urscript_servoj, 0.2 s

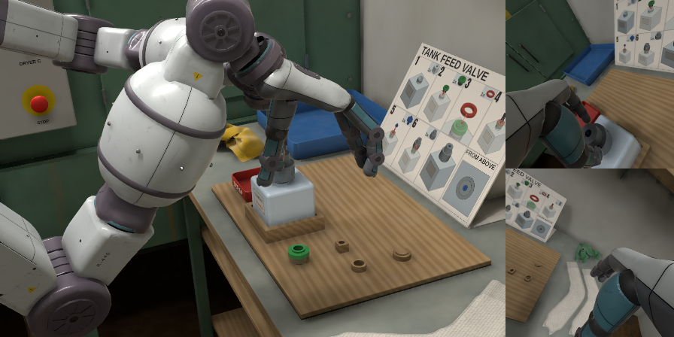R joints 38 -23 -10 128 -27 -111 -7, 601 -33 324, 1 0 -100, 100 0 1, 119, tips 21 -13 152, 30 130 154, 6 130 155. L joints 62 54 -58 112 33 -112 116, 631 367 169, -1 0 -100, -29 -96 0, 31, tips 21 -22 153, 22 -93 155, 9 -55 92. Torso joints 521. Base. Camera 388 -864 732, 13 89 -43, 98 -18 -7
servoj([0.6575, -0.4065, -0.1722, 2.2275, -0.4737, -1.9439, -0.1278]) # right
rq_move(0) # right
set_thumb([0.021, -0.013, 0.152]) # right
set_index([0.030, 0.130, 0.154]) # right
set_middle([0.006, 0.130, 0.155]) # right
servoj([1.0905, 0.9482, -1.0176, 1.9632, 0.5688, -1.9580, 2.0245]) # left
rq_move(188) # left
set_thumb([0.021, -0.022, 0.153]) # left
set_index([0.022, -0.093, 0.155]) # left
set_middle([0.009, -0.055, 0.092]) # left
set_torso([0.521])
set_base([0.000, 0.000, 0.0000])

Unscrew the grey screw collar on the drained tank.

servoj([0.6561, -0.4065, -0.1734, 2.2280, -0.4743, -1.9435, -0.1275]) # right
servoj([1.0877, 1.0350, -1.0542, 2.0299, 0.5386, -1.7515, 1.8032]) # left
set_index([0.021, -0.093, 0.155]) # left
set_base([0.000, 0.000, 0.0001])
